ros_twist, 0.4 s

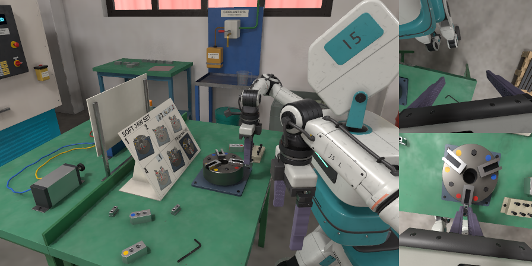R 332 -223 107, -1 0 -100, -38 -93 0, 13. L 330 260 228, 0 0 -100, 0 100 0, 128. Base. Camera 528 770 697, 0 -91 -42, -100 2 -2

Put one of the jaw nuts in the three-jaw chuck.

right_twist: {linear: {x: 0.014, y: -0.006, z: 0.001}, angular: {x: 0.00, y: 0.00, z: 0.00}}
right_gripper: {position: 0.000}
left_twist: {linear: {x: 0.000, y: 0.000, z: 0.000}, angular: {x: 0.00, y: 0.00, z: 0.00}}
left_gripper: {position: 0.128}
cmd_vel: {linear: {x: 0.000, y: 0.000}, angular: {z: 0.000}}
